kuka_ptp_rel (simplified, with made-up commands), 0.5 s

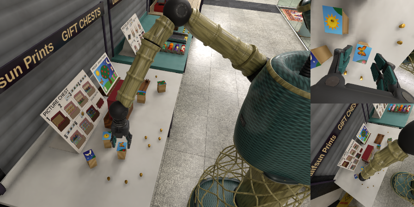R joints 123 3 25 97 141 36 138, 753 -27 113, 0 0 -100, -100 4 0, 64. Torso joints 707. Base. Camera 622 647 987, -3 -75 -66, -100 0 5

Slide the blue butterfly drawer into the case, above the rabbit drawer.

PTP_REL {A1 -1.84, A2 -0.72, A3 -0.71, A4 -0.70, A5 -0.47, A6 -1.44, A7 0.81}
GRIP(57.7)
